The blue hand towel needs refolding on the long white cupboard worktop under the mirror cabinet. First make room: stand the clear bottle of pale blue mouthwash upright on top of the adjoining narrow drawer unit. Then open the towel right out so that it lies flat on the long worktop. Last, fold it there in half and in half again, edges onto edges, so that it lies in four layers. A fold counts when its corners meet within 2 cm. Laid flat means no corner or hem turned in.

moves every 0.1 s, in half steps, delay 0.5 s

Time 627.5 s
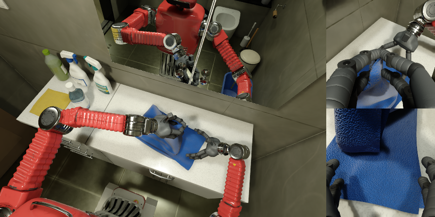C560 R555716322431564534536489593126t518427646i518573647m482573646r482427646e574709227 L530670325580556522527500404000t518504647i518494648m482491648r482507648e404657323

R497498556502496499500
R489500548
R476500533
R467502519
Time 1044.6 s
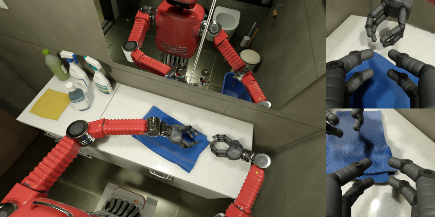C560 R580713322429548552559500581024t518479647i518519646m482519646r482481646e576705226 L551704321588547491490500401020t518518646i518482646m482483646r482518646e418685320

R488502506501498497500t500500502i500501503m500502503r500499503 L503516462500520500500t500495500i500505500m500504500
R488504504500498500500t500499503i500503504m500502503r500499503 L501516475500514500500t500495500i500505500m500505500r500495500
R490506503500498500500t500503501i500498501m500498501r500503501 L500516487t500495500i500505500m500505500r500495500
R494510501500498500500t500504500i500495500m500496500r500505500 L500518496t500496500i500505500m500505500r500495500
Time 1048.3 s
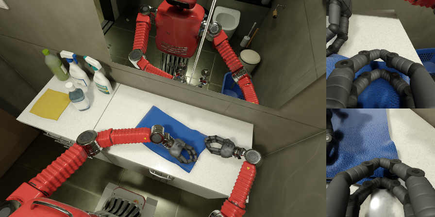C560 R575722325428550548555500584000t518495646i518504646m482506646r482496646e574708229 L551719301579547461456499410000t519503646i518494646m482495645r482505645e424700314

L497498495
L496498493
L495498491
hold
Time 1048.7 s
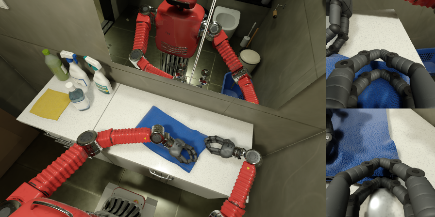C560 R575722325428550548555500583000t518495646i518504646m482506646r482496646e574708229 L552719301579547461456499410000t519503646i518494646m482495645r482505645e424700314

L497498495
hold
hold
hold
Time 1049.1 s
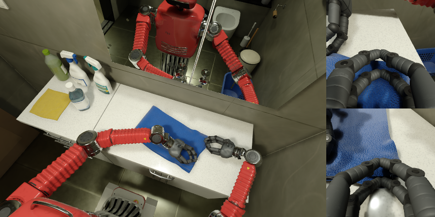C560 R575722325427550548555500584000t518495646i518504646m482506646r482496646e574708229 L551720301579547461456499410000t519503646i518494646m482495645r482505645e423701314

hold
hold
hold
L498496496
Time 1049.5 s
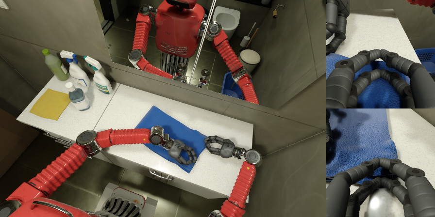C560 R575722325427550548555500584000t518495646i518504646m482506646r482496646e574708229 L551720300579547461456499410000t519503646i518494646m482495645r482505645e423701314

L496496493
L494496492
L494498492
L496498493
hold
L497496495500502500500
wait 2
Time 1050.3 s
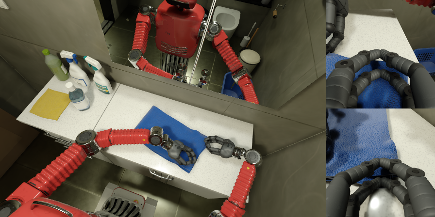C560 R575722325427550548555500584000t518495646i518504646m482506646r482496646e574708229 L550720299579547461456499410000t519503646i518494646m482495645r482505645e422701315

hold
L501498497
L501500497
L499502498
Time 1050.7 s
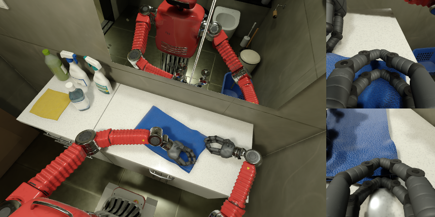C560 R575722325427550548555500584000t518495646i518504646m482506646r482496646e574708229 L550720298579547461456499410000t519503646i518494646m482495645r482505645e422701315

hold
L497500495
L496498493
L495498491
L496498493
L497498495
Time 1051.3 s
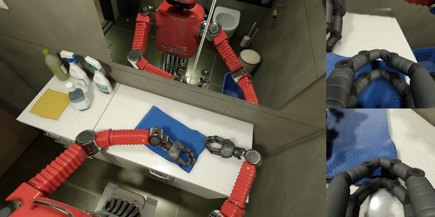C560 R575722325427550548555500584000t518495646i518504646m482506646r482496646e574708229 L550720298579547460455499411000t519503646i518494646m482495645r482505645e422701315

L497498495
hold
hold
hold
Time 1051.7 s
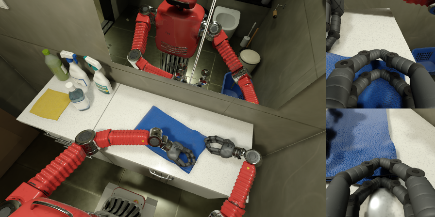C560 R575722325427550548555500584000t518495646i518504646m482506646r482496646e574708229 L549720297579547460455499411000t519503646i518494646m482495645r482505645e421701315

L499494498
L499488498
L499482498
L500480500
R499494498 L498476505
R499490498 L496472513
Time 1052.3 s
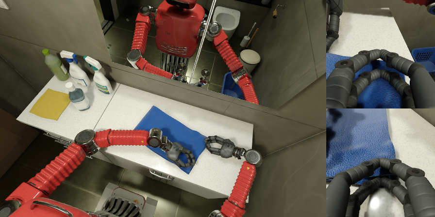C560 R575722325427550548555500584000t518495646i518504646m482506646r482496646e574708229 L549720296579547460455499411000t519503646i518494646m482495645r482505645e421701315

R501484497 L490466528
R503480496 L484460540
R504482495 L484456547
R504486495r500534476 L484456547t500479487i500531479m500529481r500471481
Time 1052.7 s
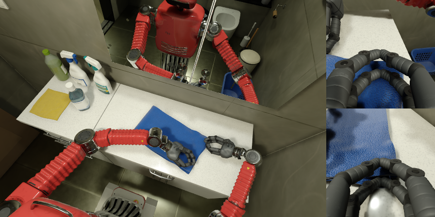C560 R575722325427550548555500584000t518495646i518504646m482506646r482496646e574708229 L549718296579547460455499411000t519503646i518494646m482495645r482505645e421700316

R507490496t500517490i500474484m500474484r500526484 L484458547t500486491i500523487m500520488r500480488
R509492495t500507496i500489494m500489494r500510494 L483460545t500493495i500513493m500510494r500490494
R509494495501500502500t500495500i500505500m500504500r500494500 L488470533t500500499i500503498m500501499r500499499
R509496495t500498500i500504500m500502500r500496500 L494480519i500502499m500501499r500500499
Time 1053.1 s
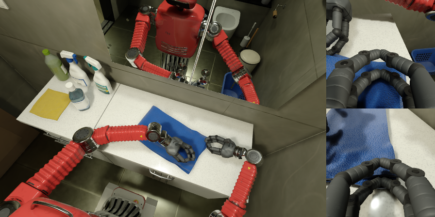C560 R575720325428550548555500584000t518495646i518504646m482506646r482496646e575707229 L547712302579547460455499411000t519503646i518494646m482495645r482505645e420697317

R509496495t500496501i500506501m500505501r500494501 L497490506t500499499i500502499m500501499
R509496495m500503501r500497501 L498494501
R509494495501500502500t500495500i500506500m500506500r500494500 Lr500498499
R507494496t500499500i500502500m500501500r500499500
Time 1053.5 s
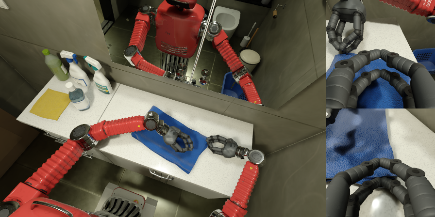C560 R577718324427550548555500584000t518494646i518504646m482506646r482496646e575706229 L543703312579547460455499411000t519505646i518494646m482495645r482505645e418692319

R509496495t500496500i500504500m500504500r500496500
R509496495t500499500i500502500m500502500r500498500
R509494495503500501500t500495500i500505500m500505500r500495500 Lm500502499r500497499
R507494496t500499500i500501500m500501500r500499500
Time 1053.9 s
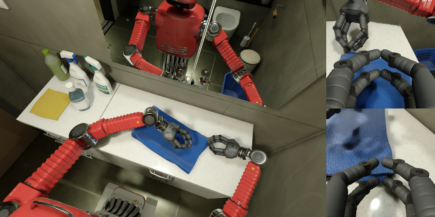C560 R579718324427549548555500584003t518490646i518509647m482509647r482491647e575705230 L543701315579547460455499411000t518506646i518493646m482493645r482507645e418691319

R509496495t500496500i500504500m500504500r500496500 Lm500503499
R507496496t500499500i500502500m500502500r500498500
R505496497t500495500i500505500m500505500r500495500
Rt500493500i500507500m500507500r500493500
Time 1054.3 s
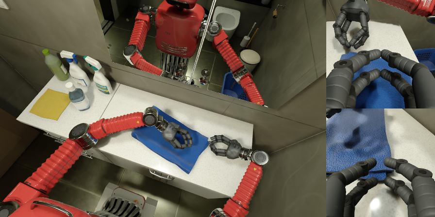C560 R581718323427548548555501583012t518486647i518514647m482514647r482486647e575704231 L543701315579547460455499411000t518506646i518493646m482493645r482507645e418691319

Rt500490500i500510500m500510500r500490500 Lt500497499
Rt500491500i500509500m500510500r500490500
Lr500497499
hold
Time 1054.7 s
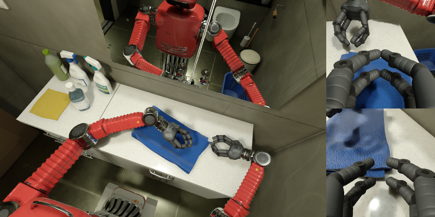C560 R583717322426547549555500584019t518483647i518517647m482517647r482483647e575704231 L543701315579547460455499411000t518506646i518493646m482493645r482507645e418691319

Rt500501500i500501500m500499500r500501500 L501498497
Ri500499500m500499500r500501500 L508504494
R495498498t500502500i500498500m500498500r500502500 L515512490
R493498499m500498500r500502500 L526522484
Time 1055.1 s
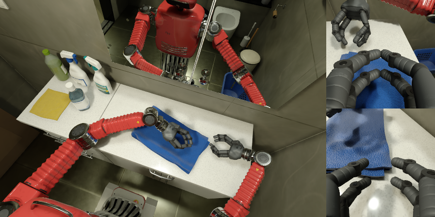C560 R583717322426547549555500584037t518473647i518526647m482526647r482474647e575703231 L543701315579547460455499411000t518506646i518493646m482493645r482507645e418691319

R490498498t500506499i500491498m500491498r500509498 L535530480
R490498498t500502500i500498500m500499500r500501500 L538534478
R490498498499500498500t500504500i500497500m500497500r500503500 L538534478
R491498500t500504501i500497501m500497501r500503501 L536532479m500504499r500496499
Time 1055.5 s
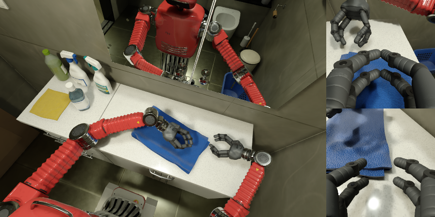C560 R583717322426547549555500584042t518471647i518529647m482529647r482471647e575703231 L543701315579547460455499411000t518506646i518493646m482493645r482507645e419691318

R491498500t500505500i500496500 L533530481
R491498500t500505500i500495500m500495500r500505500 L522526486
R490498498499500498500t500506500i500495500m500495500r500505500 L511522494
R488498499t500505500i500495500m500495500r500505500 L504518498
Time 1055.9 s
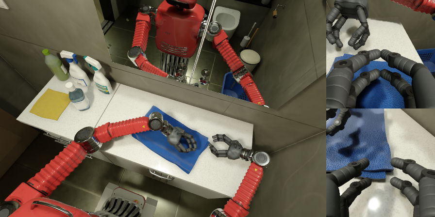C560 R581717323426547549555500583031t518476646i518523646m482523646r482477646e575705230 L550708311579547460455499411000t518506646i518493646m482493645r482507645e425694315

R490498498t500505500i500495500m500495500r500505500 L501516497
R491498500t500504500i500495500m500495500r500505500 L499514498
R489498501499500498500t500505500i500495500m500495500r500505500 L499510498
R489498501t500505500i500495500m500495500r500505500 Lt500489494i500516491m500516492r500484492
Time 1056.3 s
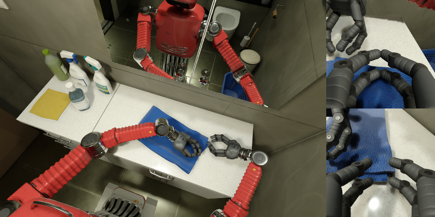C560 R579718323427548548555500583024t518480647i518520647m482521647r482479647e575705229 L557715308579547460455499411000t518506646i518493646m482494646r482506646e431696310

R490500498t500505500i500495500m500495500r500505500 L499500498t500480488i500529482m500528483r500472483
R493504499t500505500i500495500m500495500r500505500 Lt500476485i500534477m500533478r500467478
R496508500t500504500i500495500m500495500r500505500
R496512500t500502499i500497499m500497499r500503499 Lt500476486
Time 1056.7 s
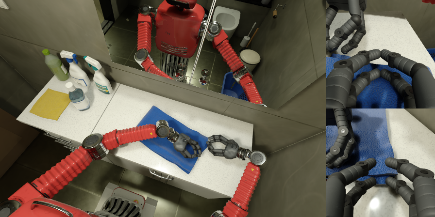C560 R577718323427549548555500584012t518487647i518514647m482515647r482485647e575706228 L557719308579547460455499411000t518506646i518493646m482494646r482506646e432698309

R497514499t500509496i500487494m500487494r500513494
R497510499t500518490i500475486m500476486r500524486 L498496496
R497506499t500525484i500465476m500466477r500534477 L495496496t500476486i500534477
Rt500525484 L495496494
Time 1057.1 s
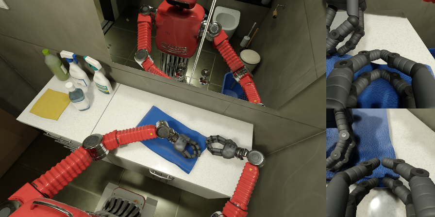C560 R576719323428550548555500583000t518493647i518509647m482509647r482491647e575707227 L557720307579547460455499411000t519504645i518495645m482495645r482505645e432699309

Rt500524485 L495498491
L495498491
L494498489i500535477
L494496489
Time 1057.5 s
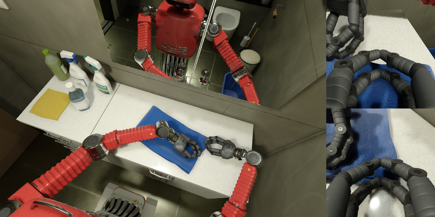C560 R575722324428550548555500584000t518496646i518506646m482505646r482495646e575708227 L557720307579547460455499411000t519504645i518494645m482495645r482505645e432699309

L495498491
L496498493
hold
hold
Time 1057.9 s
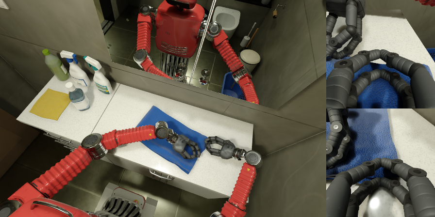C560 R575722324428550548555500584000t518497646i518506646m482505645r482495645e575709227 L556720307579547460455499411000t519503645i518494646m482495645r482505645e430699310

hold
L498492496
L499486498
L498478501
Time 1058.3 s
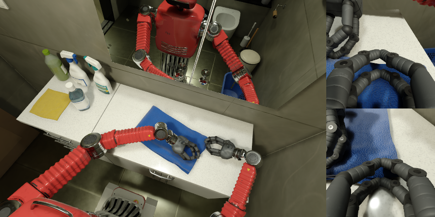C560 R575722324428550548555500584000t518497646i518506646m482505645r482495645e575709227 L555720305579547460455500411000t519503645i518494646m482495645r482505645e429700311

R501494497 L494474505
R503488496 L483470520
R504482495 L472468537
R507484492501500502500 L465466550
R508488489503500505500i500466477 L462466553t500479488i500531480m500529482r500471482
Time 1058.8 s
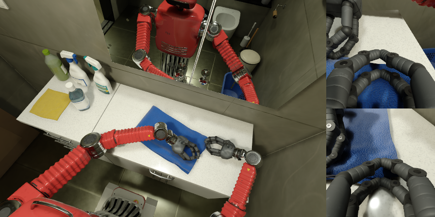C560 R575722324428550548555500583000t518497646i518506646m482505645r482495645e575709227 L555719305579547460455499411000t519503645i518494646m482495645r482505645e429699311

R509496486505500509500t500516490i500474484m500476485r500524485 L461466554t500486492i500523488m500520489r500480489
R511500486507500510500t500505497i500489495m500490495r500510495 L461466554t500493496i500513494m500510495r500490495
R511502486508500512500t500493501i500505501m500506501r500494501 L460466557t500500499i500503499m500501499r500499499
R511504486508500512500t500495501i500504501m500504501r500496501 L462466553t500500499i500503499m500500499r500500499
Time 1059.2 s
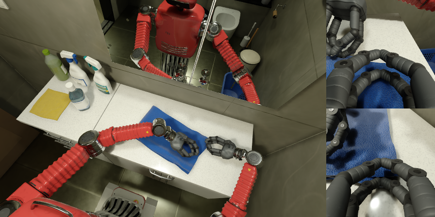C560 R576721323428550548555500583000t518497646i518506646m482505645r482495645e575708227 L552714309579547460455499411000t519503645i518494646m482495645r482505645e427697313

R508510489t500493501i500507501m500507501r500493501 L466470547i500502499
R503510494503500505500t500492500i500508500m500508500r500492500 L474476536
R499508498i500507500m500508500r500493500 L485486519r500498499
R496506502m500505500
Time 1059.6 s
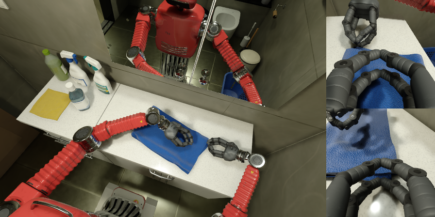C560 R578720321425544549555500583000t518496646i518506646m482505646r482495646e575708226 L544707321579547460455499411000t519504646i518493646m482495645r482505645e422694317

R493502504 L499496498m500502499
R491498505i500500499m500500501
R491496505i500499500
R494496505m500499500 Lm500503500r500497500
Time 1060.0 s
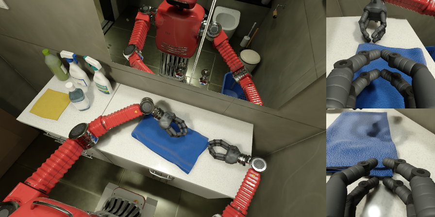C560 R579722319423538551555500583009t518487647i518512647m482512646r482488646e575710225 L537701331579547460455499411000t518506646i518493646m482493645r482507645e418690319

R494498505
R494498505 Lr500497499
R493498504 Lm500503499
R495496503
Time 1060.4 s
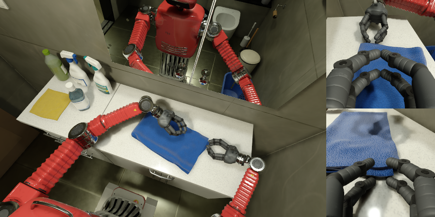C560 R578723320423537551555500583017t518484646i518516647m482517647r482484646e574711225 L537701332579547460455499411000t518506646i518493646m482493645r482507645e418690319

R496496500
Lr500497499
hold
hold
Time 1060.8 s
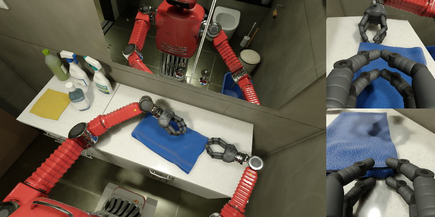C560 R577723322423537551555500583016t518484646i518516647m482516647r482484646e574711226 L537701332579547460455499411000t518506646i518493646m482493646r482507646e418690319

R503498496 L487494496i500503499e482496509
R504498495 L472488490
R508496494 L454482485
R509494491t500499500i500502500m500502500r500499500 L447480480
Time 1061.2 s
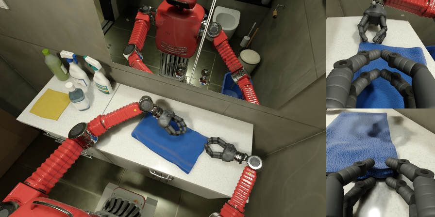C560 R576723322423537551555500583016t518484646i518516647m482516647r482484646e574712226 L537701332579547460455499411000t518506646i518493646m482493646r482507646e418690319

R512494492 L445480481r500496499
R511494494t500499500i500502500m500502500r500498500 L452482482500500500500m500504499
R512492496t500497500i500503500m500503500r500497500 L467486488
R510490497t500498500i500502500m500502500r500498500 L486492494i500504498
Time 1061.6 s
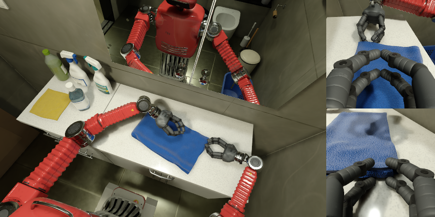C560 R577723322423537551555500583016t518484646i518516647m482516647r482484646e574711226 L533700331579547460455499410000t518506646i518493646m482493646r482507646e415689321

R512492498t500495500i500505500m500505500r500495500
R512492498t500499500i500502500m500502500r500498500
R511488499t500496500i500505500m500505500r500496500
R511490499t500499500i500502500m500502500r500498500
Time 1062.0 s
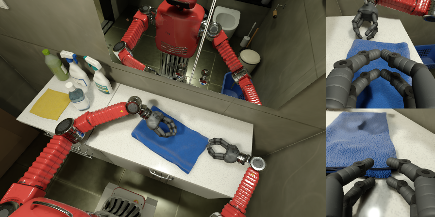C560 R579723321423537551555500583019t518482646i518517647m482517647r482482646e574710226 L522696328579547461456500410000t518506646i518493646m482493646r482506646e402690325

R511490499t500495500i500505500m500505500r500495500
R509492500t500499500i500501500m500501500r500498500
R506492499t500496500i500504500m500504500r500496500e496500513
R505494497t500495500i500505500m500505500r500495500e495502512
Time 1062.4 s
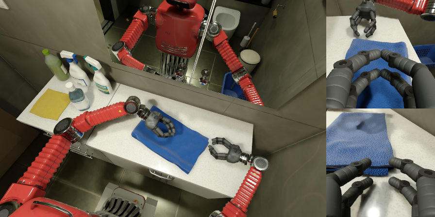C560 R582721320423537551555500583027t518479646i518521647m482521647r482479647e574709228 L521696327579547461456499410000t518506646i518493646m482494646r482507646e400691325

Rr500496500e497502506 Li500503499
hold
R499496498
hold
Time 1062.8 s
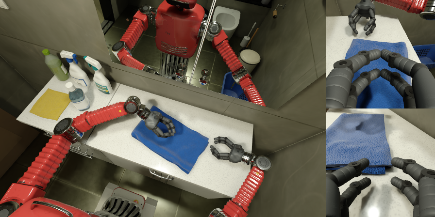C560 R584720321423537551555500583034t518475646i518525647m482525647r482475647e574707230 L522696327579547461456499410000t518506646i518493646m482494646r482507646e400690325

R498496501r500499500 L496496497
R494492505496502502500 L484494495500496500500m500503498
R489486514491504505500t500499500i500501500m500501500r500499500 L469490493501492502500
R480476526481508507500r500499500 L446484492502488504500t500500499i500501499m500501499r500499499
R473470539474512511500t500499500i500502500m500502500r500498500 L426478489502482504500t500503500i500497500m500498500r500502500
R469464545471516513500t500499500 L413476484500478504500t500509501i500492501m500493501r500508501
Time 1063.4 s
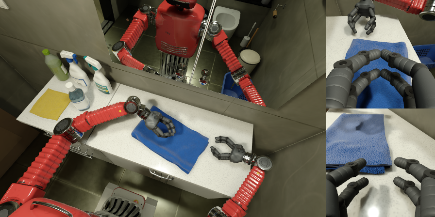C560 R585720320423537551555500583044t518470646i518530647m482530647r482471647e574707232 L522696327579547461456499410000t518506646i518493646m482494646r482507646e400690325

R466462547469516514500t500499500 L408476483501478506500t500506501i500494501m500495501r500505501
R466464547467516515500t500498500i500501500m500501500r500499500 L408476483501478506500t500506501i500493501m500494501r500506501
R464466548468516517500i500501500m500501500r500499500 L409476484501478506500t500502500i500497500r500503500
R460474548470516516500t500498500i500502500m500502500r500498500 L411476485501478506500t500505500i500495500m500494500r500506500
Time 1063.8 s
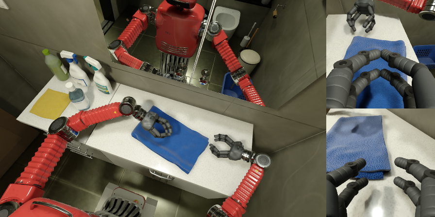C560 R583718324423538551557508581045t518470646i518530647m482530647r482470647e573706234 L516695327580548465460500408000t518506646i518493646m482493646r482507646e392690327

R453480549472518515500 L410476483501478506500t500501500i500499500m500498500r500502500e410464479
R443488550472518515500i500502500m500502500r500498500 L410476483501478506500t500504500i500496500m500496500r500504500
R435496547473516517500t500499500 L417478484501480506500t500502500i500498500m500498500
R432500551473518517500t500499500i500502500m500502500r500498500 L433482488500484504500t500505500i500495500m500495500r500505500
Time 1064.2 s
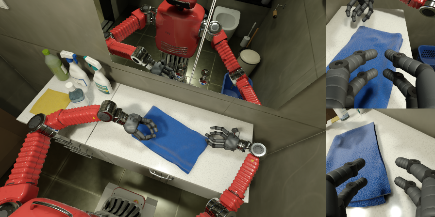C560 R576711334424542550564532570047t518468646i518531647m482532647r482468647e571702241 L496690324583551480477499403012t518514647i518486647m482488647r482512647e370685327

R434500550473518517500t500498500 L455488492500488504500t500504500i500495500m500495500r500505500
R434502550473518517500 L477492494
R434502550474518516500i500501500m500501500r500499500 L492494497
R433502548474516516500t500499500i500502500m500501500r500499500
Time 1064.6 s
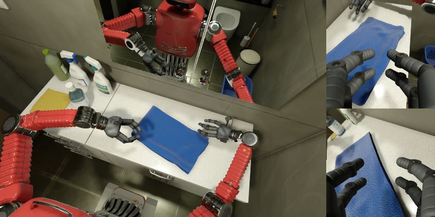C560 R566707345425544549566553553051t518467646i518533647m482533647r482467647e568700248 L478686322583555494493500400019t518517647i518483647m482484647r482517647e350678323

R431500549473516518500t500498500m500502500r500498500
R433500548473518517500
R432500551473518517500i500501500m500502500r500498500
R434500550473518517500t500499500i500501500
